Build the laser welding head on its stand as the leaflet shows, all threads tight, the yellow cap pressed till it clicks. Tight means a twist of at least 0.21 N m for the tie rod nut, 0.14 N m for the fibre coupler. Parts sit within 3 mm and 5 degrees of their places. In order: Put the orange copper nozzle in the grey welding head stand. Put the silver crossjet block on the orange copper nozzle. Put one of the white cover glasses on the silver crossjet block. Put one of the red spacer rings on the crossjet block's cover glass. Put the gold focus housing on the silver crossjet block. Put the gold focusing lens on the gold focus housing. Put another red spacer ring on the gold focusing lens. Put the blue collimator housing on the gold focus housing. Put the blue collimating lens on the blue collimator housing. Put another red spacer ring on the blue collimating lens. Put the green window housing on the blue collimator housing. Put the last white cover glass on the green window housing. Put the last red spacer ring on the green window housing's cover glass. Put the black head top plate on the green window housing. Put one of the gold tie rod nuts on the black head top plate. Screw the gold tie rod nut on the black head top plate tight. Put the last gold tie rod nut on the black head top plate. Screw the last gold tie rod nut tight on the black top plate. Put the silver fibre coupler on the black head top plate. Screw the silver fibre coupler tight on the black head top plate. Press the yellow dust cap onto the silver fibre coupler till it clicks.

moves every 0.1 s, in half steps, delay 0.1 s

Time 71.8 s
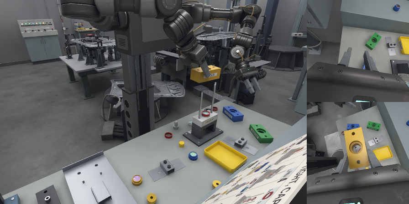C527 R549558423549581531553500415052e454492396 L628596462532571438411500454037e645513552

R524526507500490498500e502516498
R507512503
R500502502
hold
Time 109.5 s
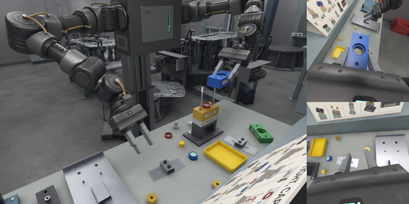C527 R494595359552570452433500426041e405513405 L563560418442562447433501575052e629497514

L471514547498516502500
L484522530500510502500
L495518513
L499508504500502500500
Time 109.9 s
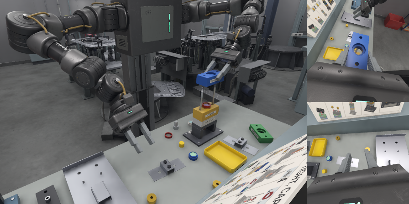C527 R494595359552570452433500426041e405513405 L557563426436562454441500581052e630498515

hold
hold
hold
hold
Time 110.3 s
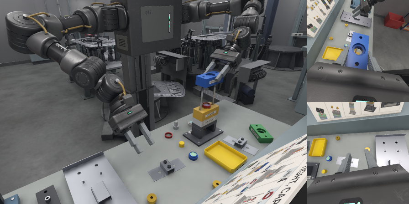C527 R494595359552570452433500426041e405513405 L557564426436562454442500581052e630498515

hold
hold
hold
L503498504
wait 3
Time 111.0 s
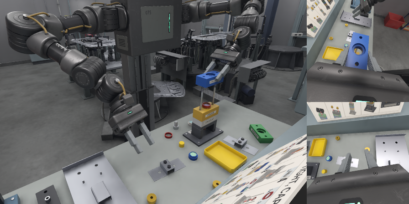C527 R494595359552570452433500426041e405513405 L557563426436562454442500581052e630498515

L502506502
L500512502e483500475
L500514502500500502500e483500475
L500510502
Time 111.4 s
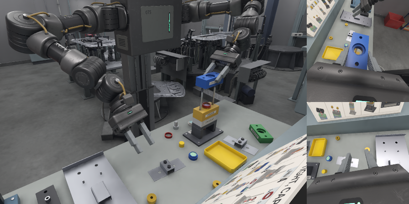C527 R494595359552570452433500426041e405513405 L557565426436562454442500581052e630499515

L503510504
L501510504
hold
hold
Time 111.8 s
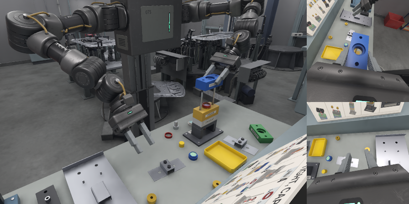C527 R494595359552570452433500426041e405513405 L557567426436562454442500581052e629500514

hold
hold
L503508505494500501500
L504516507492500502500
L504524507
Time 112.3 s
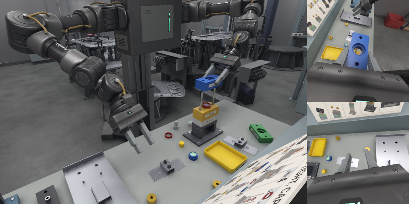C527 R494595359552570452433500426041e405513405 L557568426436561453442502581052e630500514

L503530505498500502500
L503550505
L504566507501500504500
L504572507
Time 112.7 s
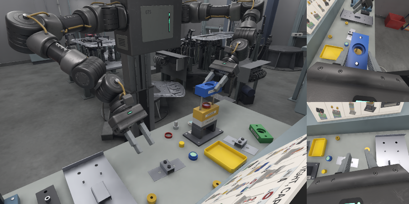C527 R494595359552570452433500426041e405513405 L557576426435559452442502581052e630506514

L501568506
L502550508
L502528508
L502512508
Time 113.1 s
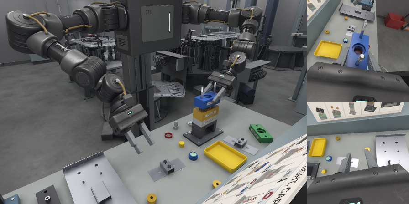C527 R494595359552571452433500426041e405513405 L557589426435559452442501581052e628517513

L502506508
hold
hold
L501508506502500500500
L501514504504500497500
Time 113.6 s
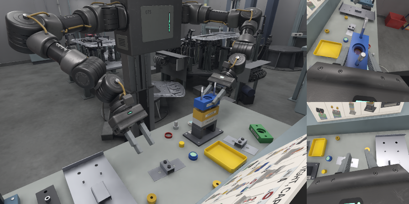C527 R494595359552570452433500426041e405513405 L557589426435559452442501581052e628517513

L501514504504500497500
L500508502504500499500
L500504502502500500500
hold
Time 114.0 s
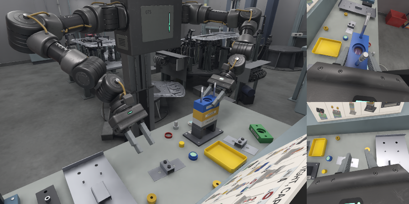C527 R494595359552570452433500426041e405513405 L557591426436562454442500581052e627517511

L501504504
hold
L501506504500500500514
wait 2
L500504502
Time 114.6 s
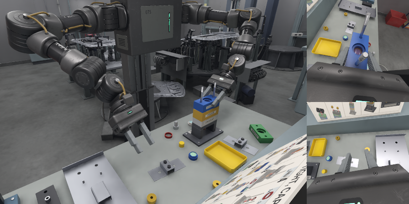C527 R494595359552570452433500426041e405513405 L556592427436562454442500581061e627517511

hold
hold
hold
R519510514502494502511 L517490513
R540524526502484502500 L533476522
